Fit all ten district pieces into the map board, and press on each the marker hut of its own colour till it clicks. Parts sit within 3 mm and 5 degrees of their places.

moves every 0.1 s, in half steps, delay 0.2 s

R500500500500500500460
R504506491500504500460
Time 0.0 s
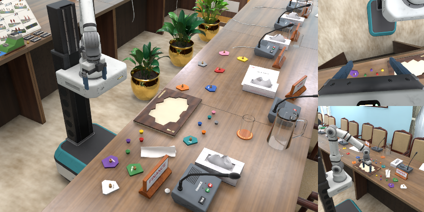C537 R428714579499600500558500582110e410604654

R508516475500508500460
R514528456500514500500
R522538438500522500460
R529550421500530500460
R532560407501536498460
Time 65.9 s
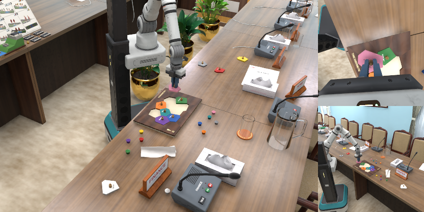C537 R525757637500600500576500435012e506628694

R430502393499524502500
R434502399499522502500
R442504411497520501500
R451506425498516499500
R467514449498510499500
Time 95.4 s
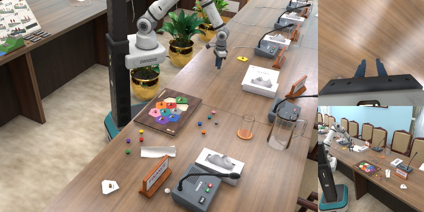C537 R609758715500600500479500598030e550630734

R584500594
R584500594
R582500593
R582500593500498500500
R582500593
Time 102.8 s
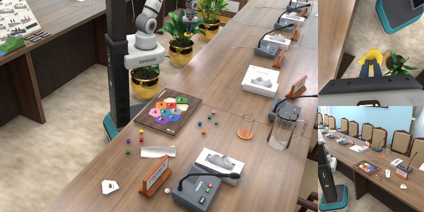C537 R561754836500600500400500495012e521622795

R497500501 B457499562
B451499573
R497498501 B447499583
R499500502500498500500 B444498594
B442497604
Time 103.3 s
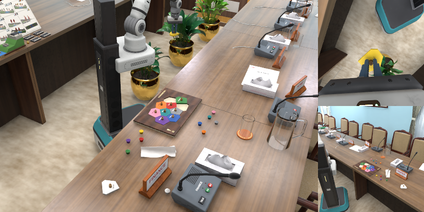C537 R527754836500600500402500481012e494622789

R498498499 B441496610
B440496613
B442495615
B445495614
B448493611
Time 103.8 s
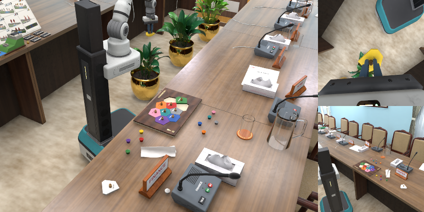C537 R479754830500600500409500458012e457622777

B453493602
B458494591
B464493576
R505500498 B471493561
B481494547
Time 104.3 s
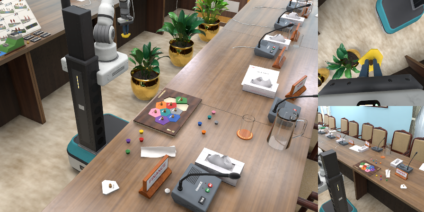C537 R436754820500600500421500438012e427622764

B488493530
R504500500499502502500 B493492515
B491492502
B484493489
R500498496 B477494472
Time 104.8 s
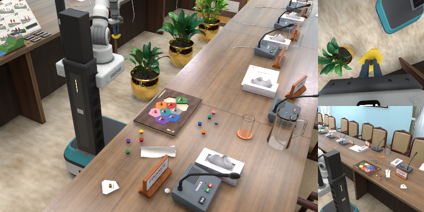C537 R423754817499600500426499433012e419622760

R502496494 B471495454
B464497435
R503500499 B458498419
B452499408
R503500499 B447500399
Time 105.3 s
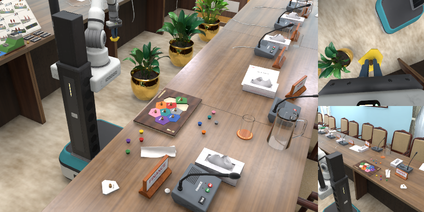C537 R424754801499600500422500438012e416622745

B444501390
B441502385
B439503380
B438503380
B439503379
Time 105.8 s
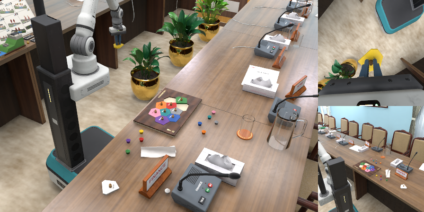C537 R434754770500600500410500457012e413622717

R502500501 B439506377
B441506380
B444506386
B447507392
B451507398
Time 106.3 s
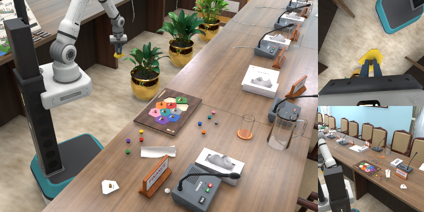C537 R439754732500600500402500482012e405622687

B457506410
R502502501 B462507419
B468507431
B477505446
R504502500 B484506459
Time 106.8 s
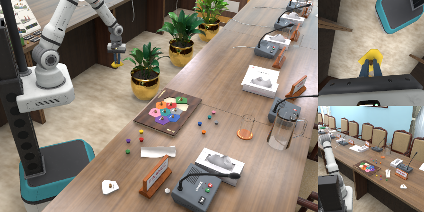C537 R438754703500600500400500503012e395622666

B491506476
R498500506 B499505485
R501500503 B507505484
B514505476
B522504463
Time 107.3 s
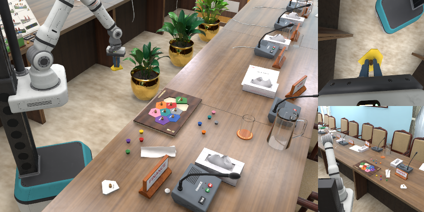C537 R441754696500600500401500510012e395622661

R501500498 B530503447
B536502431
B541500417
R501500498 B546498405
B549495400
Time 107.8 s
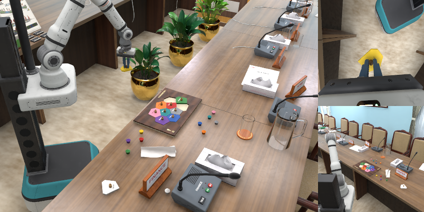C537 R465754690500600500402500520012e414622660

B551493398
B551491399
R498498499 B551488407
R502500496 B548487416
B542486429
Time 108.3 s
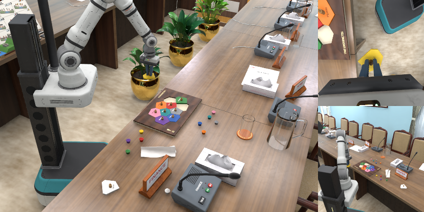C537 R500754665500600500409500542012e446622647

B539482451
B533481469
R499500502498500499500 B524480477
B516479488
R497498503 B507477501
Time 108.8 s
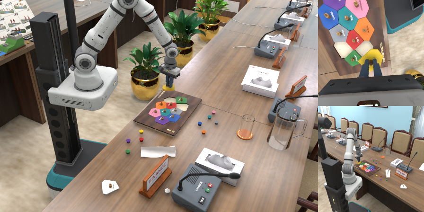C537 R525754638500600500420500560012e468622632

hold
hold
hold
hold
hold
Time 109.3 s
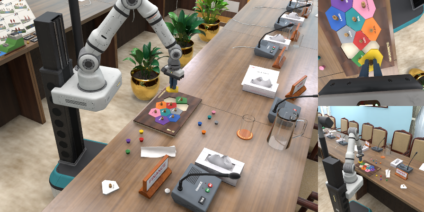C537 R528754637500600500420500560012e471622631

hold
hold
hold
R491510490 B500500500
R485524483500498500500
R489536485
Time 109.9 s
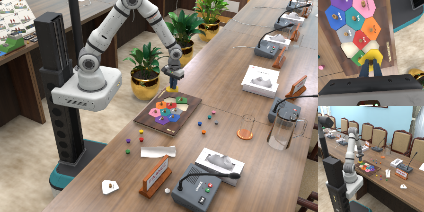C537 R528754637500600500420500560012e472622631

R490532492
R496524494
R500518494
R499508497
R498502499
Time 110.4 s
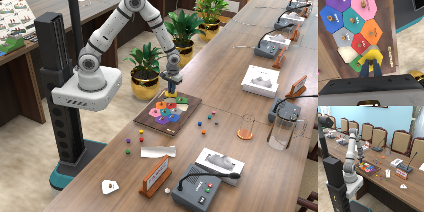C537 R526762634500600500419500559012e476625630

R500502500
hold
hold
hold
hold
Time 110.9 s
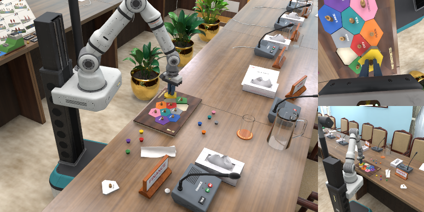C537 R526763634500600500419500559012e476626630

R498502499
R498508499
R497518497
R497524497
R498526499
R498524499
R500518500
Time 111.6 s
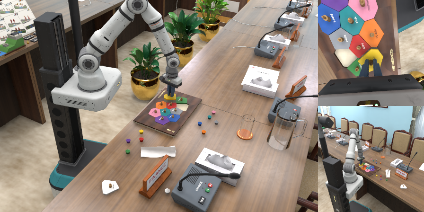C537 R525767634500600500419500559012e479628630

R500512500
R500508500
R500510500
R500508500
R500506500
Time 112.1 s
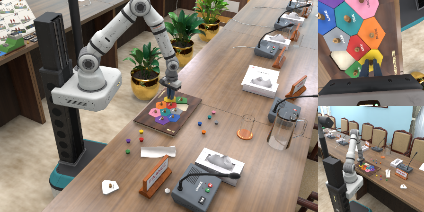C537 R525771634500600500419500559012e482631630

hold
hold
R498500499500498500518
hold
hold
R500500500
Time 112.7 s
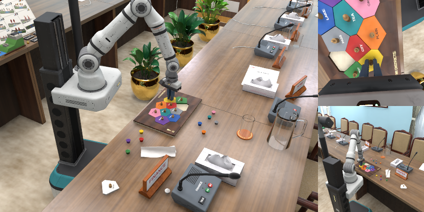C537 R525772634500600500419500558013e482631630

hold
hold
hold
hold
R500482500
R499462497500502500500
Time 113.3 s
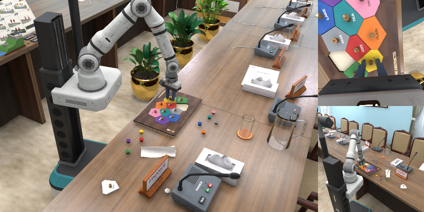C537 R525772634500600500419500558030e482631631

R492444484500510500500
R483438463500518500500
R469452429500528500500
R457472400500536500500
R451490384500542500500
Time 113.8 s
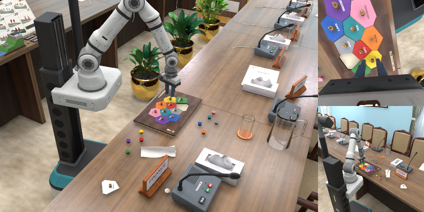C537 R522759626500600500427500568030e472622625

R448498381500544500500
R448500381499546502500
R448500381499546502500
R448500381497548501500
R449500379498550499500
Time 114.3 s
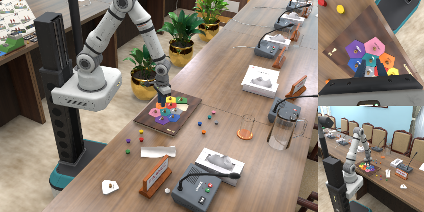C537 R509758595500600501459499591030e464619609

R449502379498550499500
R449502379499550502500
R449500379499552502500
R449500379497552501500
R448502381497552501500
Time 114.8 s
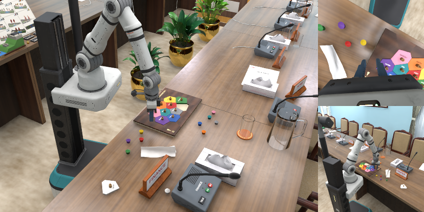C537 R495758564500600501503499600030e457620592

R448502381499552502500
R449500379500552500500
R450500377498552499500
R449500379497552501500
R449502379499552502500
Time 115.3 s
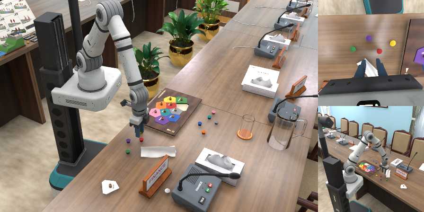C537 R482758532501600500549499587030e449624576

R449502379499550502500
R449502379500548500500
R451500380498546499500
R450502381497544501500
R450504386499542502500
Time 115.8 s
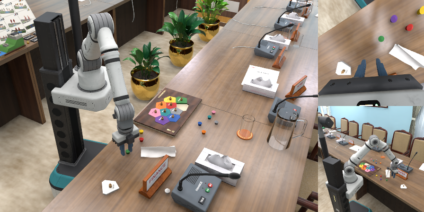C537 R469758501500600501582499557030e442634560

R454506392500538500500
R461514408498532499500
R469524429497526501500
R480532455499518502500
R489534474500512500500
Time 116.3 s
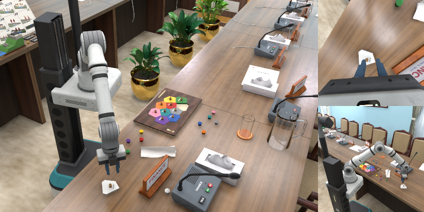C537 R458761475500600500596500528030e437647546

R498528490498506499500
R501518498
R500510500
R500504500
hold
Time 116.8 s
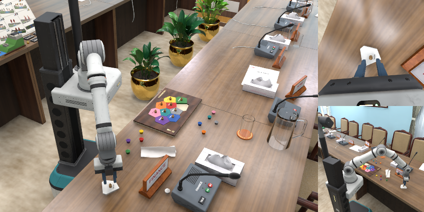C537 R457768471500600500597500523030e437652542

hold
hold
R500500500
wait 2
R499506502
R499512502
R499518502
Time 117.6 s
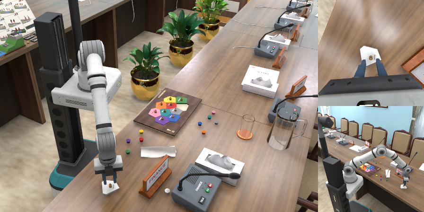C537 R457768472500600500597500523030e437652542

R497522501
R497524501
R500522500
R500514500
R500508500
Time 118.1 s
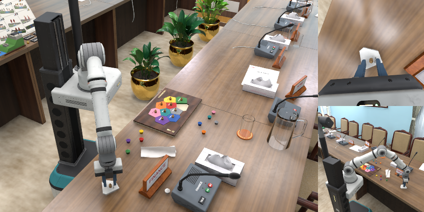C537 R456773472500600500597500523030e437655541

hold
hold
R500500500500500500470
hold
hold
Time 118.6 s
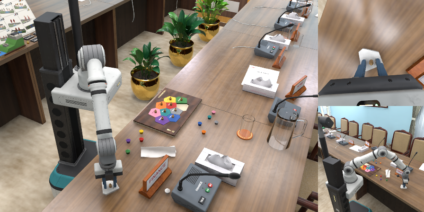C537 R456775472500600500597500523030e437656540

hold
hold
hold
hold
hold
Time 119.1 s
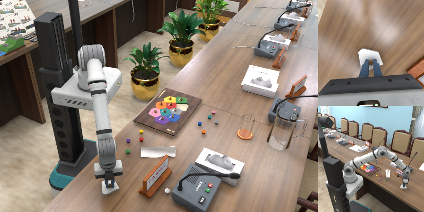C537 R456775472500600500597500523012e437656540

R500480500
R501460503500496500500
R508438512500484500500
R518430529502474501500
R536436559500466500500
R551454586500458500500
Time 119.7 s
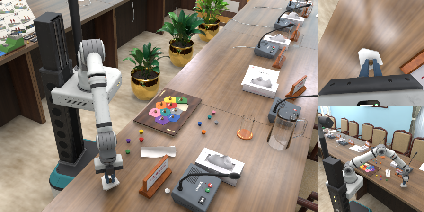C537 R459762476500600500594500535012e437648545

R561476604500454500500
R563490609502450501500
R564498611502448501500
R564500611502448501500
R564500611500446500500
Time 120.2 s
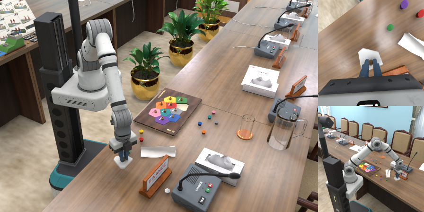C537 R473757501500600499573501569012e445634561

R565498610501444498500
R565498610501444498500
R565500610502444501500
R564500611502442501500
R565498610501442498500
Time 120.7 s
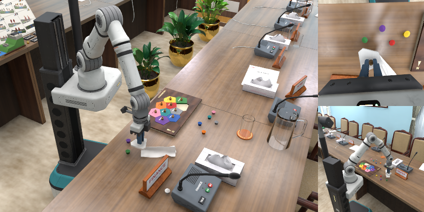C537 R490757530500600499530501595012e453627576

R564498611501442498500
R565500610500442500500
R567500610502442501500
R567500610502442501500
R564500611503444499500
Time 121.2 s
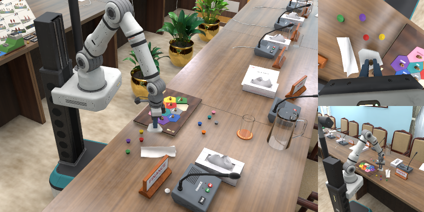C537 R507757559500600499477501597012e462623591

R564500611501444498500
R565500610501446498500
R567500610500446500500
R567500610502448501500
R567500608503450499500
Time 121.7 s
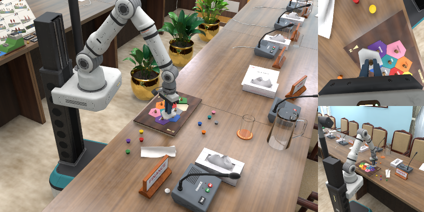C537 R523757588500600499432501574012e471624606

R563502604503454499500
R559508598501458498500
R550522582500466500500
R539534562500472500500
R522540535503482499500
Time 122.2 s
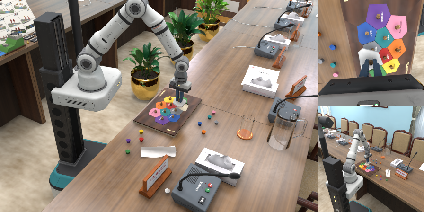C537 R539760616499600499408500539012e480629620

R509538515501490498500
R501528503501496498500
R500518500
R500510500
hold
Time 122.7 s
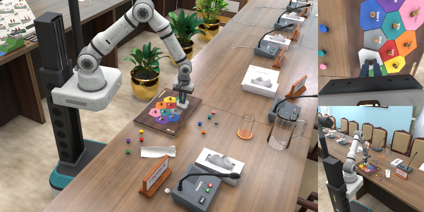C537 R541768620500600500405500532012e486635622

R500500500
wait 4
R500502500
hold
R500504500
hold
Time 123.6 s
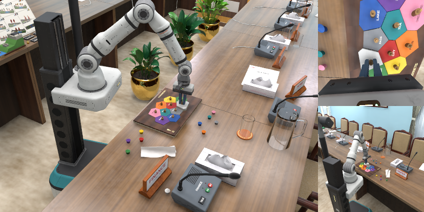C537 R542769620500600500405500532012e487635622

R500504500
R500508500
R500510500
R500510500
R500508500
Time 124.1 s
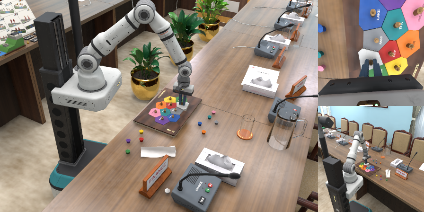C537 R542771620500600500405500532012e488636622

R498506499
hold
hold
R500500500500498500518
hold
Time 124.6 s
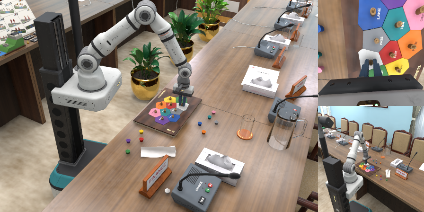C537 R542772620500600500405500532012e488637622

hold
hold
hold
hold
hold
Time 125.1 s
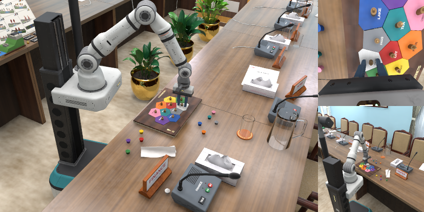C537 R542772620500600500405500532030e488637622

hold
R500484500500500500506
R501466498500502500500
R507450488500506500500
R516444472500510500500
R533452447500514500500
R547466424500518500500
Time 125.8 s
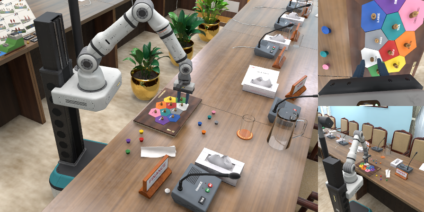C537 R543763617500600500406500535036e484633621

R555484410499520502500
R557496407500522500500
R553506409500520500500
R550514417500518500500
R541526433500516500500
